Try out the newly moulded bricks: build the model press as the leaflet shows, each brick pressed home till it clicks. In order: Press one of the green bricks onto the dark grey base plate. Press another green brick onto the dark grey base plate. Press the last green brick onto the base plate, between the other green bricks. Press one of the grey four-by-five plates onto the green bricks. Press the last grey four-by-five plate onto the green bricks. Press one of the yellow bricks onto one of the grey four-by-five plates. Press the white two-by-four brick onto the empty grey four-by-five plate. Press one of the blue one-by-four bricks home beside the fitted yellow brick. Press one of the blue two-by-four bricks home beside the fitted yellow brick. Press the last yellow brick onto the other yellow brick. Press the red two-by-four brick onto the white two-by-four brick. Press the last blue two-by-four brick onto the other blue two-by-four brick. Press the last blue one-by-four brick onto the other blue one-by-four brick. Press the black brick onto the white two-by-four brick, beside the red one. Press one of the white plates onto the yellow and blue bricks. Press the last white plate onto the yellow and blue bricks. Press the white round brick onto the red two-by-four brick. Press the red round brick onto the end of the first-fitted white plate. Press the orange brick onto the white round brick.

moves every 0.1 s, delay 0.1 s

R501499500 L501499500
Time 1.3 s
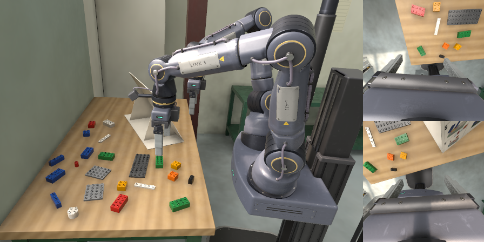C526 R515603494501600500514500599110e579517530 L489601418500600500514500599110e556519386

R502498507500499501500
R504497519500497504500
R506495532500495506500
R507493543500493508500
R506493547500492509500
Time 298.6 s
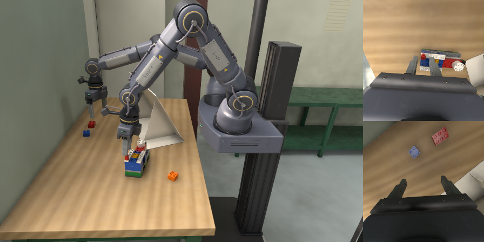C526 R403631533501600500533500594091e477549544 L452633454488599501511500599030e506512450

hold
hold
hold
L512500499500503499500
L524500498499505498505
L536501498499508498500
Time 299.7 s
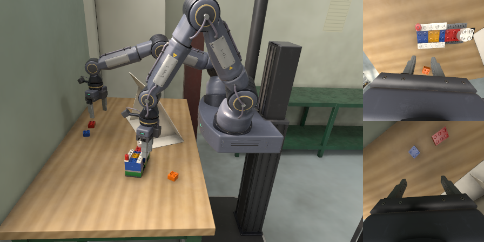C526 R403631533501600500533500594091e477549544 L473634453494600501528500596039e514507447

L537515498499509497500
L534521498499509498503
L530526499499508498500
L524526499499507499500
L519521499499505499500
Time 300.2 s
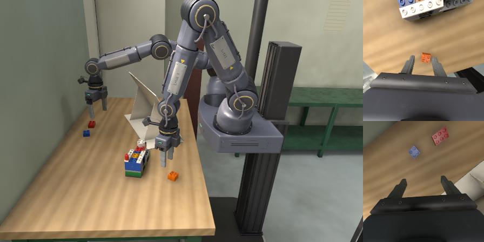C526 R403631533501600500533500594091e477549544 L493645452499600500544500590046e508511448

L515516499500504499500
L508508500
L503502500500500500505
hold
hold
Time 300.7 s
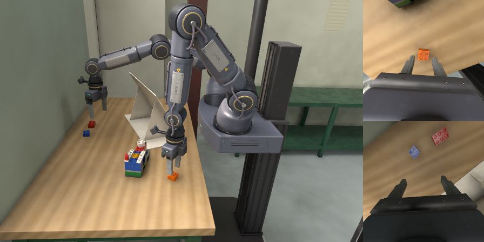C526 R403631533501600500533500594091e477549544 L498651452500600500549500587046e504514450

hold
L501500500500500500504
L501500500500500500497
hold
L500499501
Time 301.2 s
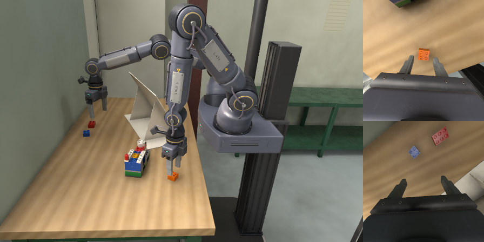C526 R403631533501600500533500594091e477549544 L498651451500600500548500588051e504514449

hold
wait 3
L501500501
hold
hold
hold
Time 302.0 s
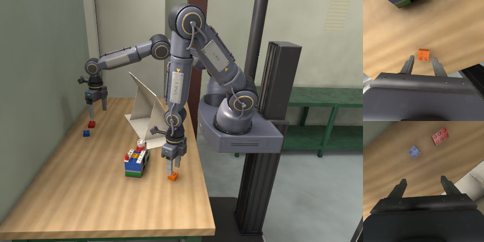C526 R403631533501600500533500594091e477549544 L498651452500600500548500587048e503514450

L501507501
L501515502
L500517501
L500514500
L501511500
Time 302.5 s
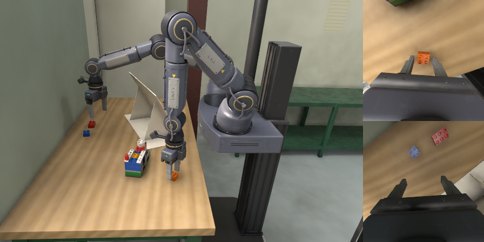C526 R403631533501600500533500594091e477549544 L497658452500600500548500587048e496521452

L500508501
L500504501
hold
hold
L501499501499500500460
L501499501499500500460
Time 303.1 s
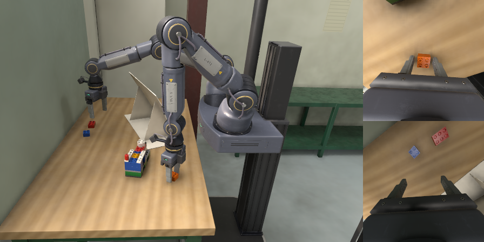C526 R403631533501600500533500594091e477549544 L497660452500600500548500588048e494523453

L501499501500500500460
hold
hold
L501500500500500501463
hold
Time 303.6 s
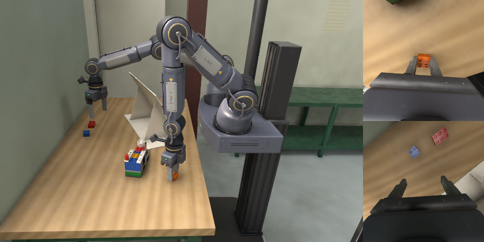C526 R403631533501600500533500594091e477549544 L497660452500600500548500588031e494523453

hold
hold
hold
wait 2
L500489500
L500478500
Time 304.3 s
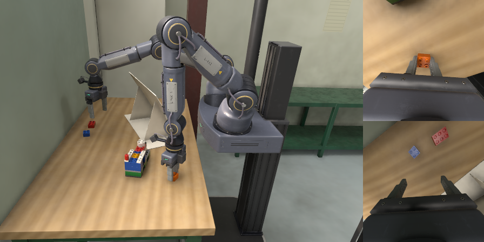C526 R403631533501600500533500594091e477549544 L497660452500600500548500588031e494523453

L499470502500499500500
L498467505500498499500
L492467512500496499500
L486469519500494500500
L479472526500492500500
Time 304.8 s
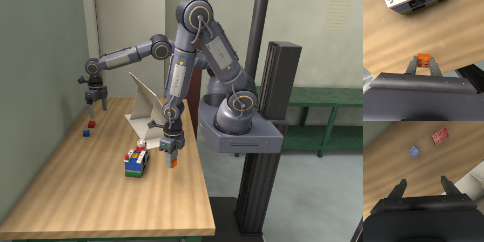C526 R403631533501600500533500594091e477549544 L493642456500600500543500590031e512508451

L476475530500492500500
L473479531500493500500
L472483531500493500500
L470489530500492500500
L467493531500491500500
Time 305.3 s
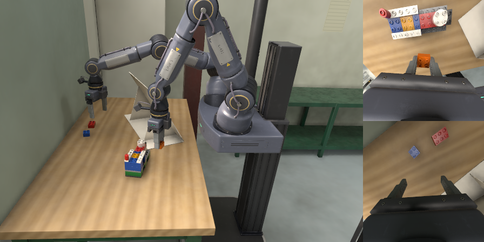C526 R403631533501600500533500594091e477549544 L479632471500600499530500595031e513504460

L464495530500490500500
L463497528500490501500
L470498522500491501500
L481500515500492501500
L491504507500495501500
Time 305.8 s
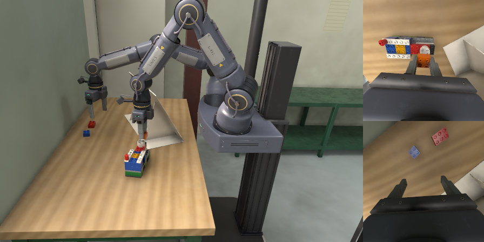C526 R403631533501600500533500594091e477549544 L463631483500600499516501599031e507508468

L497508502
L500506499
hold
hold
hold
hold
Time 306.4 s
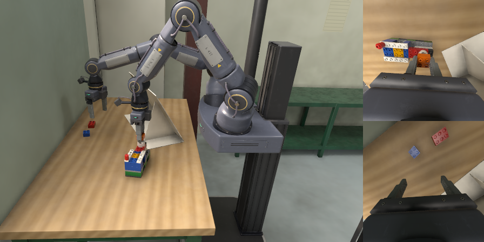C526 R403631533501600500533500594091e477549544 L461634483500600499512501599031e504510470

L501502500500499500500
L501505500
L502505500500499500500
L502503500
hold
hold
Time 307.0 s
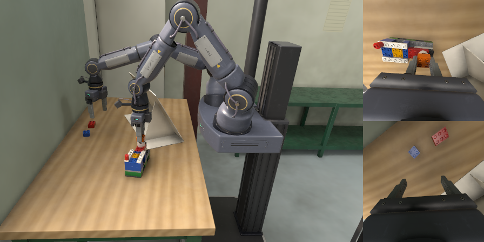C526 R403631533501600500533500594091e477549544 L461636483500600499511501599031e503511470

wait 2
L500500500
hold
L501500500
L501500500
L501501500
hold
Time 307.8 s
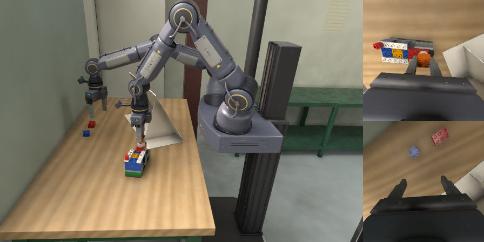C526 R403631533501600500533500594091e477549544 L461636483500600499511501599031e502512470

hold
L501500500
hold
L501501500
hold
L501500500
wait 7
L502500499
hold
hold
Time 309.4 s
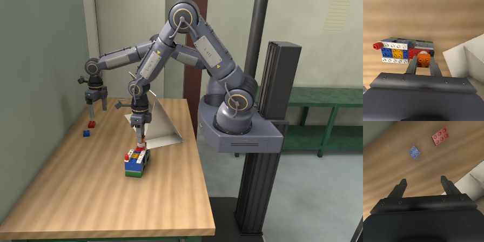C526 R403631533501600500533500594091e477549544 L461636483500600499511501599031e502512470

hold
hold
L501500500
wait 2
L501502500
L501504500
L501506500
L501507500
L501506500
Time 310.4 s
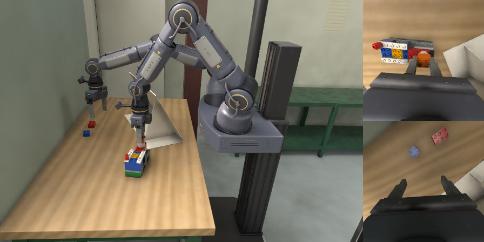C526 R403631533501600500533500594091e477549544 L461637483500600499511501599031e502512470

L501507500
hold
L501508500
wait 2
L501509500
hold
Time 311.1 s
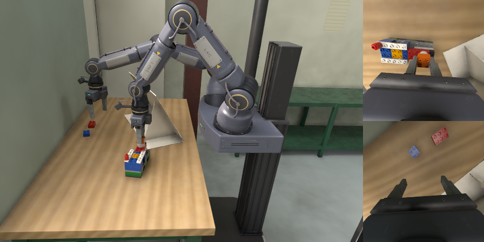C526 R403631533501600500533500594091e477550544 L461637483500600499511501599031e501513470

hold
L501508500
hold
hold
L501500500
L501501500500500500515
L501501501
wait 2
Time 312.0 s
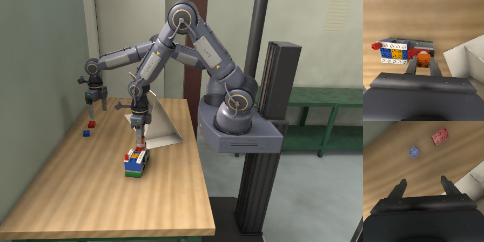C526 R403631533501600500533500594091e477549544 L461637483500600499511501599037e501513470

hold
L501499500
L501498500
L501493500
L502488500
L502483500
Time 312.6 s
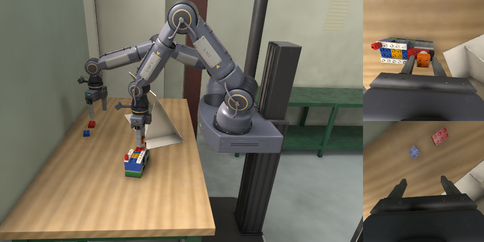C526 R403631533501600500533500594091e477549544 L461637483500600499511501599046e502512470

L501481501
L501487501
hold
hold
L508493496500500500509
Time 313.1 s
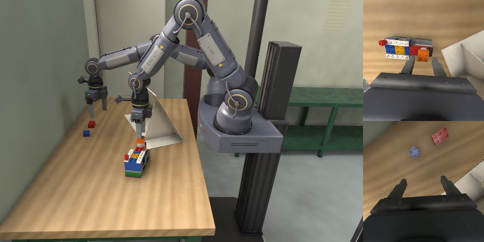C526 R403631533501600500533500594091e477549544 L462630483500600499511501599046e506509469

L517486490500500500518
L525482484501501501500
L531482480501502500527
L533487477
L533491475500501500522
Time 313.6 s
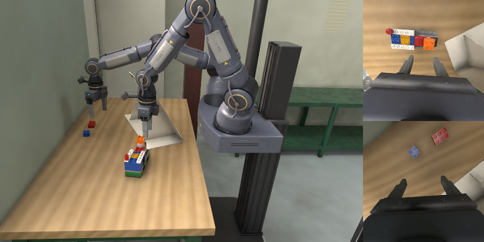C526 R403631533501600500533500594091e477549544 L472623476500600500513500599067e519501461

L532494474
L528496476500500500508
L523498479
L516498485
L509499492
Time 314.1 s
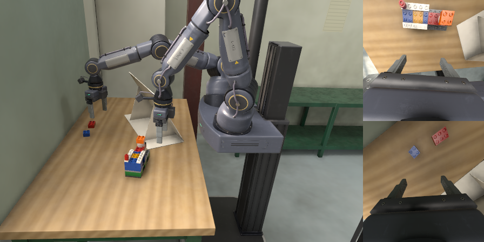C526 R403631533501600500533500594091e477549544 L487621464499600501513499599090e531498453

hold
hold
hold
L501499500
hold
hold
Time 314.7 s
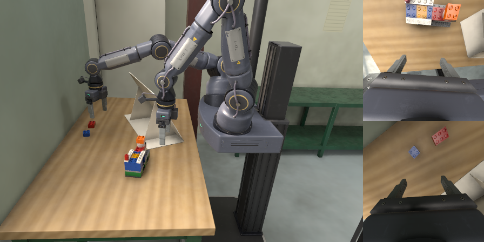C526 R403631533501600500533500594091e477549544 L488621463500600501513499599090e531497452

hold
hold
hold
hold
hold
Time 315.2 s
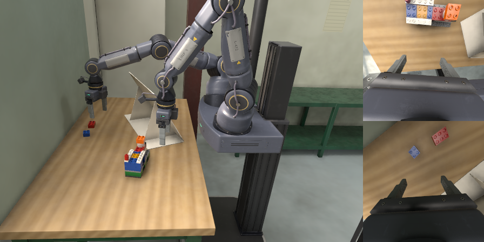C526 R403631533501600500533500594091e477549544 L488621463500600501513499599090e531497452

hold
hold
hold
hold
hold
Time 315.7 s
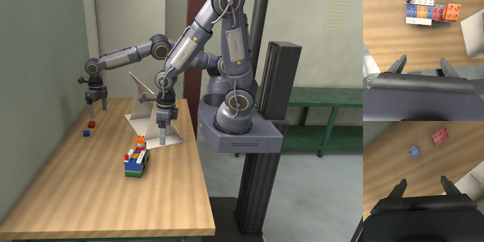C526 R403631533501600500533500594091e477549544 L488621463500600501513499599090e531497452

done
